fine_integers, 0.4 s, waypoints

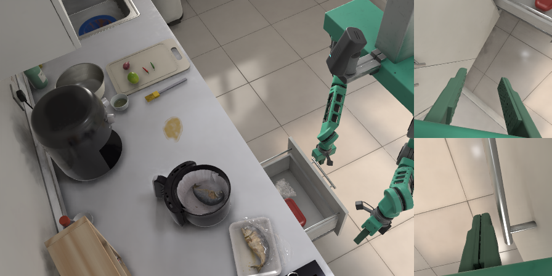R 135 -113 367, 4 0 -100, 100 -1 4, 0. L 356 394 754, 42 0 -91, -88 -26 -41, 50. Base. Camera 947 738 2280, -16 -56 -82, -89 43 -12
13452,-11286,36664,22085,21916,443,0,35597,39407,75379,-22431,17274,-4977,5026,0,0,0

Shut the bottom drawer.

20870,-11283,36298,21325,21156,1977,29,35614,39425,75389,-22429,17274,-4979,5026,7,-26,0
